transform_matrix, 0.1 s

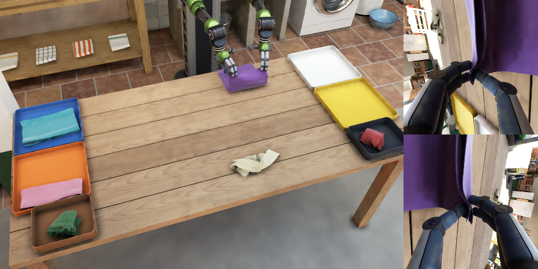R 719 -93 114, 77 27 -58, 55 19 81, 0, tips 0 -10 145, 12 5 147, -12 8 146. L 720 86 112, 76 -29 -58, -54 20 -81, 0, tips 0 9 146, 12 -6 147, -12 -5 147. Base. Camera 2173 -738 1393, -64 21 -74, 31 95 0
right matrix: -0.332 0.551 0.766 0.719 0.943 0.194 0.270 -0.093 0.000 0.812 -0.584 0.114; gripper: 0.000; thumb: 0.000 -0.010 0.145; index: 0.012 0.005 0.147; middle: -0.012 0.008 0.146
left matrix: -0.350 -0.544 0.762 0.720 -0.937 0.203 -0.285 0.086 0.000 -0.814 -0.581 0.112; gripper: 0.000; thumb: 0.000 0.009 0.146; index: 0.012 -0.006 0.147; middle: -0.012 -0.005 0.147
base: 0.000 0.000 0.000

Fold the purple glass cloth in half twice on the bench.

right matrix: -0.333 0.536 0.776 0.682 0.943 0.187 0.276 -0.092 0.003 0.823 -0.568 0.119; thumb: 0.000 -0.003 0.142; index: 0.012 -0.003 0.144; middle: -0.012 0.004 0.144
left matrix: -0.351 -0.531 0.771 0.684 -0.936 0.196 -0.290 0.087 0.003 -0.824 -0.567 0.117; thumb: 0.000 0.001 0.143; index: 0.012 0.000 0.145; middle: -0.012 0.001 0.145
